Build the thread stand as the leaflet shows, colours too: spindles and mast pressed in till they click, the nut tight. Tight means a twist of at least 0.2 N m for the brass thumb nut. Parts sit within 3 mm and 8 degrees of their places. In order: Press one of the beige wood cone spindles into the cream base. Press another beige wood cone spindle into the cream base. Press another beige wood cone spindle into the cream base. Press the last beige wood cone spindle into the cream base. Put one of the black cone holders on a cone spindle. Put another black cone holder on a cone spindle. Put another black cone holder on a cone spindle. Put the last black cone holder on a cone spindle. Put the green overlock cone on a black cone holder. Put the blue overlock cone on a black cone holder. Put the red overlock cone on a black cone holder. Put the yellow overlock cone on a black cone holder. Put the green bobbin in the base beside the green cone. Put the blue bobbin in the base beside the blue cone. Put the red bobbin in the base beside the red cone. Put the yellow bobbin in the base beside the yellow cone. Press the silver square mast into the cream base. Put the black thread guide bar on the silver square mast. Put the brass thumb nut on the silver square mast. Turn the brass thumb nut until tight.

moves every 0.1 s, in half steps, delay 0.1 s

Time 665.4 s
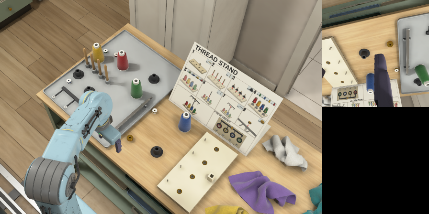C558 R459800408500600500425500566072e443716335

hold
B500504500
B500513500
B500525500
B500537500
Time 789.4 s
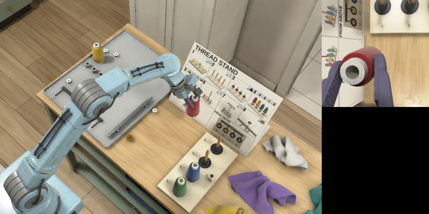C558 R542814449550581470449500414041e456750414

R574480419500516500500
R568480422500516500500
R562486431500514500500
R550494445500512500500
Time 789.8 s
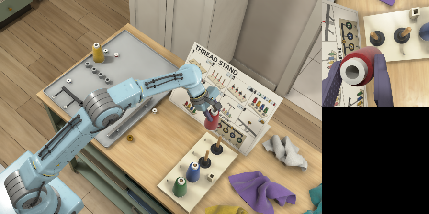C558 R558810431546581464439500421041e465755409

R531508467
R512518486
R500514500
hold
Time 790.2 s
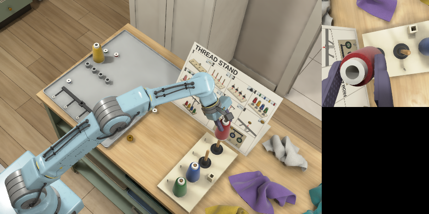C558 R565811423544581462434500425041e470760406

R500500500
R500500500500502500500
R500500500
hold
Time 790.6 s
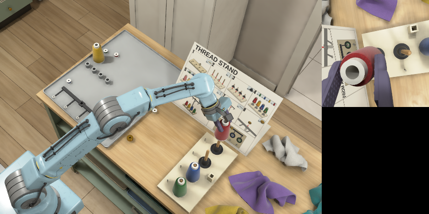C558 R565812423544581461434500425041e470760407

R500502500
R500522500
R500544500498500500500
R498566500
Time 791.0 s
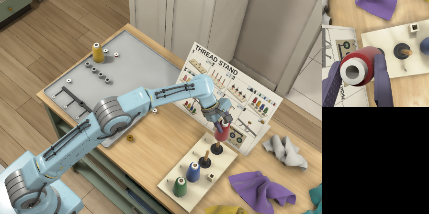C558 R565815423544581461434500425041e471761407

R498576502e514520498
R498576500e516522497
R500568500e513522504
R500556500
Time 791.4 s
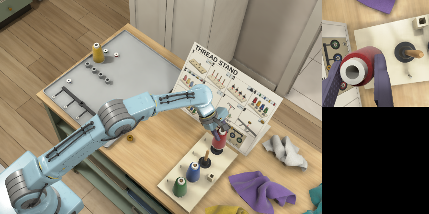C558 R565831423544581460434499425041e473765407

R500544500
R500534498
R500526500
R500512500
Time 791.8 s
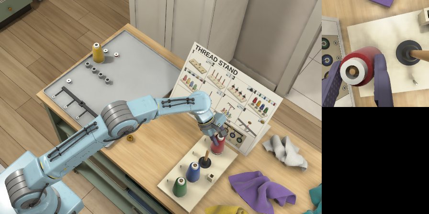C558 R565841423543581460434499425041e475769408

hold
hold
R500502500500500502517
hold
hold
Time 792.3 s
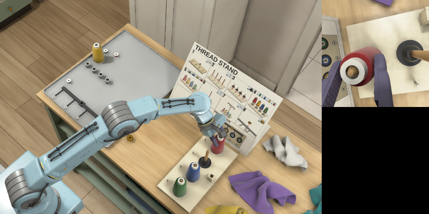C558 R565841423543581461434499425042e476770408

hold
R500494500
R498474498
R492454499
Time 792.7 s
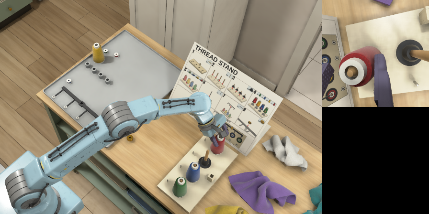C558 R565841423543581461434499425059e476770408

R471448519503502504500
R447458545508506509500
R429476564510508511500
R422490571510508511500
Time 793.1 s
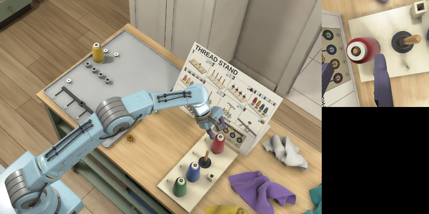C558 R559832427540583462432499426059e471763409

R419500576512510512500
R421502574512510512500
R422502571512510510500
R423502573512508510500
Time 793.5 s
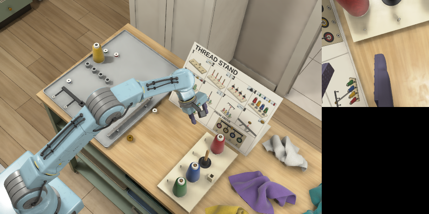C558 R541831443530589467428499431059e464758414

R421502574512508512500
R421502574512510512500
R419500576512510510500
R421500574511508508500
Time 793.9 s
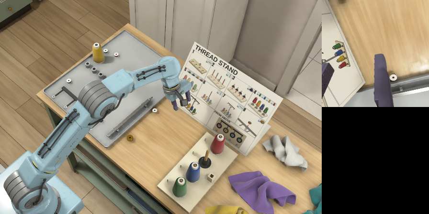C558 R524831460521594474423499436059e458756419

R422500571514508510500
R423500573514510510500
R423500573512510510500
R423500573514508510500e485502519
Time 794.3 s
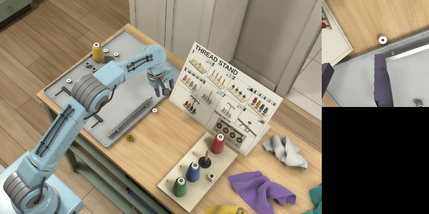C558 R506831476513598482419500442059e452754424

R421502574514508510500e485502519
R422502571513510508500
R421502574513510508500
R423500573513508508500
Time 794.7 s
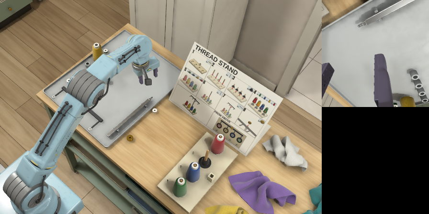C558 R489831492505600491415499447059e448755429

R425500573513508508500
R421502576515508508500
R423500573515508508500
R425500573515510508500
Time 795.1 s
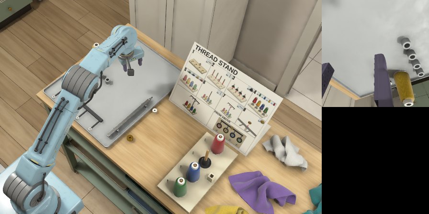C558 R471831509499600502412500453059e443757435

R423500575515510508500
R423498573515508506500
R424500571515508506500
R425500573515508506500
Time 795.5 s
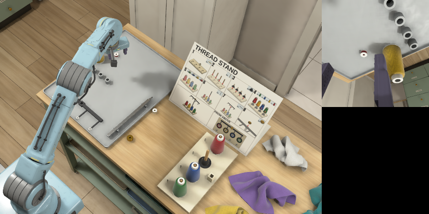C558 R454831525494599513409500459059e436760442

R425500573515510506500
R426502569513510506500
R437506561513508504500
R453514548511504502500
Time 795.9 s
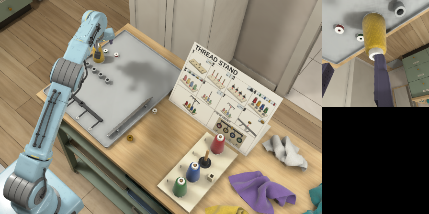C558 R437831541491597524406500466059e429765449

R474518527507502503500
R491522509
R500514500
hold
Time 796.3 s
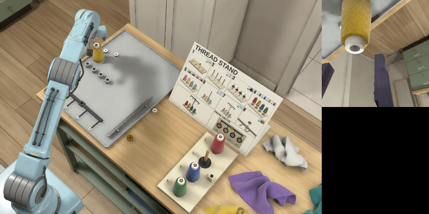C558 R430835547490595529405500468059e426769453

hold
hold
R502520500
R504538499
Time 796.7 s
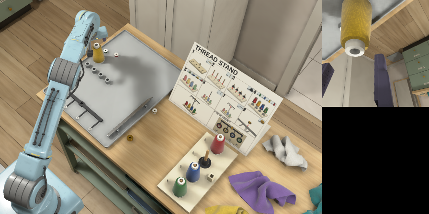C558 R431836547490595529405500468059e426769453

R504544499
R504536499
R502528500
R502520500
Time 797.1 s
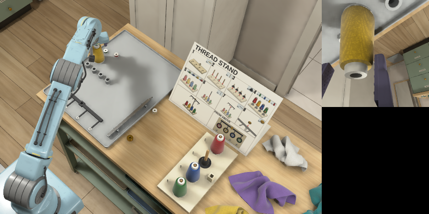C558 R431844547490595529405500468059e427772454

R502510500
hold
hold
R500500500
R500500500500500500460
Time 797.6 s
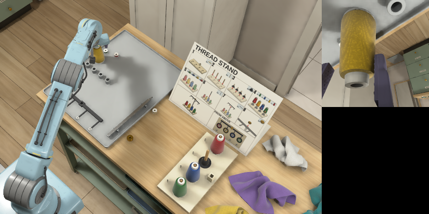C558 R432846547490595529405500468059e428774455

R500500500500500500460
R500500500500500500460
R500500500500500500460
R500500500500500500490
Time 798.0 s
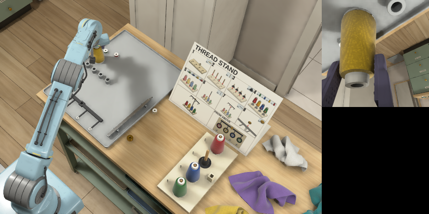C558 R432846547490595529405500468043e428774455

R500500500500500500490
R500496500500500500490
R500480500
R498464500
R498464500
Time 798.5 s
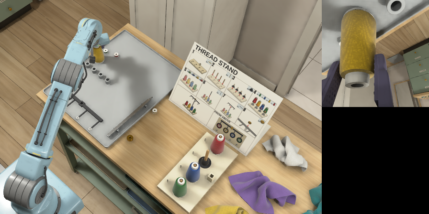C558 R432845547490595529405500468043e427773454

R500474500
R502486500
hold
hold
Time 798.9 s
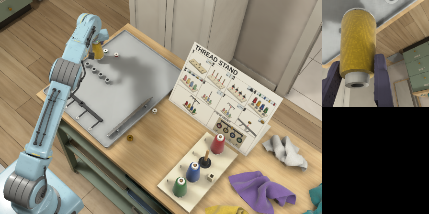C558 R432839547490595529405500468043e427771454

hold
R514490484500506500500
R531480465500510500500
R554476445500516500500
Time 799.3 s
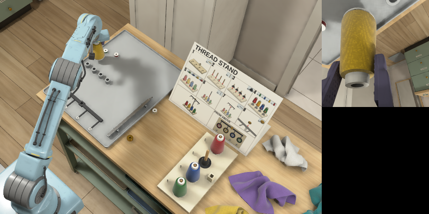C558 R434838545491595529404500471043e427769452

R568480430500520500500
R573482423500522500500
R569482424500522498500
R569482424500522498500
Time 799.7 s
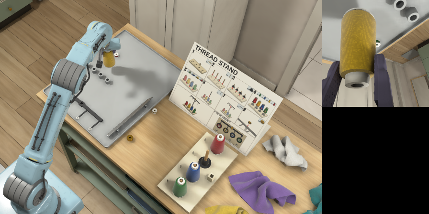C558 R448833530495595531401500486043e433757441

R569482426500522500500
R571482426498522500500
R571482426498522500500
R571482424500522500500
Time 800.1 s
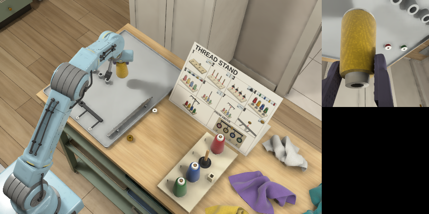C558 R464829513501595531400500503043e437747429

R571484424500522500500
R573482423500522500500
R572482421500522500500
R572482421500522500500
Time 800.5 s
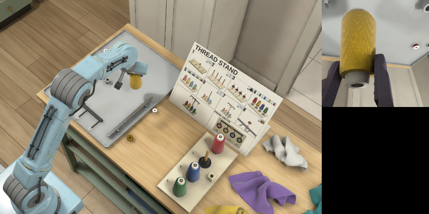C558 R480826496506595531402500520043e441741418

R573484423500522500500
R573484423498522500500
R572482421498522500500
R570480422500522500500
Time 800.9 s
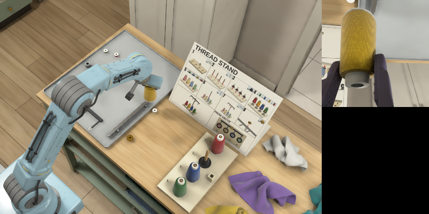C558 R496822479511595529407500536043e443738409

R568482422500522500500
R572482419500522500500
R570482422500522498500
R569482424500522498500
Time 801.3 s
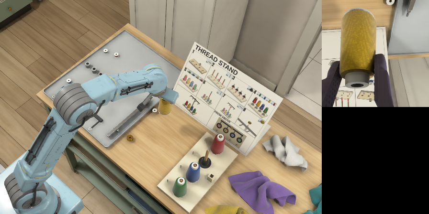C558 R512818461516595527414500552043e446736401

R569482424500522500500
R572482421500522500500e525506468
R572482421500522500500
R571482424500522500500
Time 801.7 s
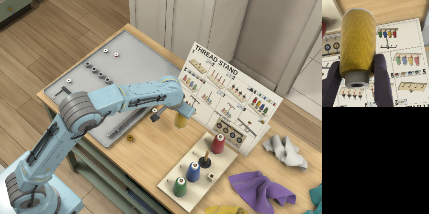C558 R527814444520595524424500565043e451736394

R571482424500524500500
R571484424500522500500
R567488426498520500500
R560492434498520498500
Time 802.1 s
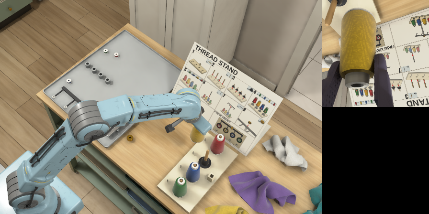C558 R543810427523595520437500577043e457739389

R548496446500516498500
R529506467
R512518486500504500500
R502514500
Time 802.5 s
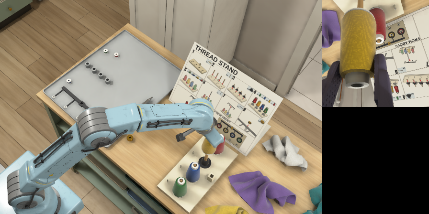C558 R552811417526595517444500583043e462743386

hold
hold
R498522500
R500546500502500500500
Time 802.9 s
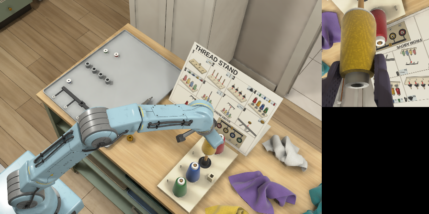C558 R552813417526595517445500583043e463744386

R502566500
R500576500
R498576500
R500568500
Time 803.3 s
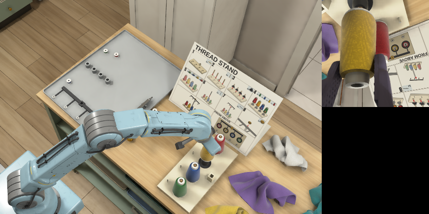C558 R552828418526595518445499583043e466747386

R500556498
R498546500
R498534500
R500524500
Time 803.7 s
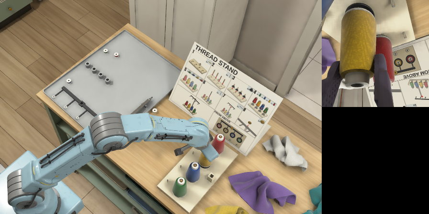C558 R552840418526595518445499583043e470751387

R500512500
hold
R500502500
hold
R500502500500500500515
hold
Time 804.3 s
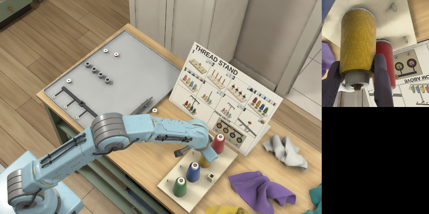C558 R552842418526595518445500583043e471753387

hold
hold
R500496500
R498474502
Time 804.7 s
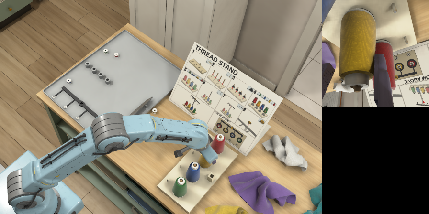C558 R552842418526595518445500583058e471753387

R495450509
R482432525498508502500
R469432544495516507500
R452454567494524513500
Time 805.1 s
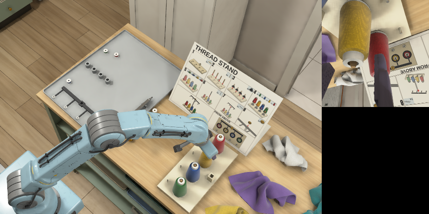C558 R550833420526595517447500585058e467749389

R442482578492528515500
R437502585492532515500
R435512586493532517500
R435516586495532517500
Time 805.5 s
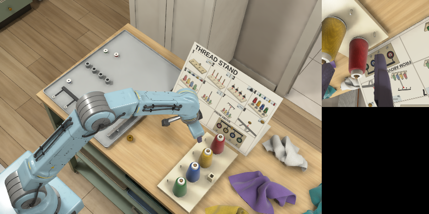C558 R538827436519598507465500594058e459746403

R435518586497532517500
R433518584497530519500
R437516583499530518500
R437516585499532518500
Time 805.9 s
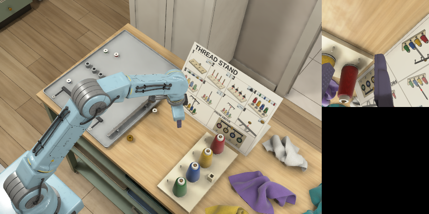C558 R524830454506600501489500599058e454750416

R435516586501532516500
R437518583501530516500
R437518583503530518500
R437518585505530517500
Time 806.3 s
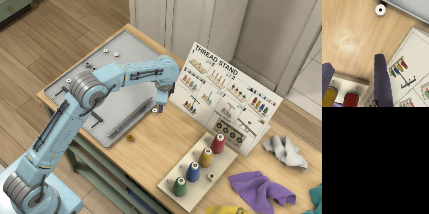C558 R509834473494600501514500599058e451755427

R437516585505530517500
R437514587507530515500
R437516587507532515500
R437516585508532515500
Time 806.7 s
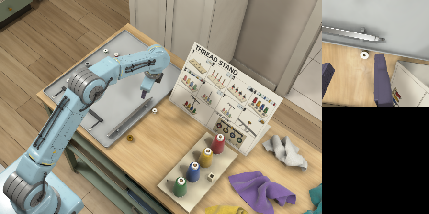C558 R495838492482598507537500593058e447762436

R436518589510532515500
R438516591510530515500
R439514589510530515500
R439516589512532514500
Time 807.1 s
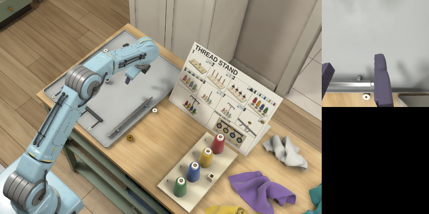C558 R481841512474595518558500581058e443768444

R439514589514532512500
R439514589514532510500
R443514588514530510500
R443516588516530510500
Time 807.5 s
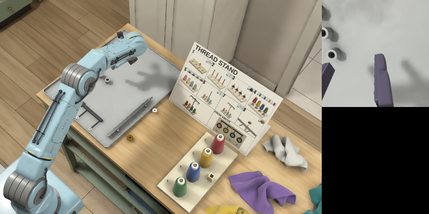C558 R467844531471590533576500565058e437774451

R442516591515532508500
R443514588515532508500
R449516585517530505500
R459526570515524504500
